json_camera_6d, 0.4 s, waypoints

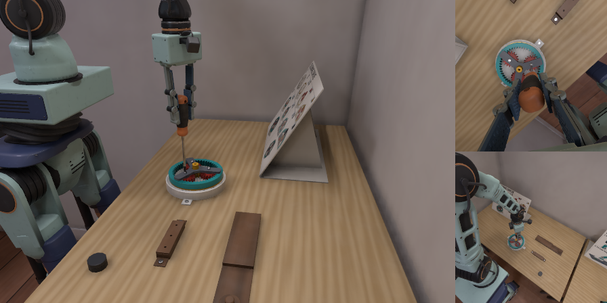R -110 -94 797, 1 91 42, -69 31 -65, 31. Base. Camera 466, -1 -91 -42
{"arm": {"position": [-0.110, -0.094, 0.797], "rotation": [0.724, 0.286, -0.628, -0.690, 0.310, -0.654], "gripper": 0.031}, "base": [0.000, 0.000, 0.000]}

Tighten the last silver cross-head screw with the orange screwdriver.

{"arm": {"position": [-0.109, -0.095, 0.799], "rotation": [0.905, 0.171, -0.389, -0.425, 0.382, -0.821], "gripper": 0.020}, "base": [0.000, 0.000, 0.000]}
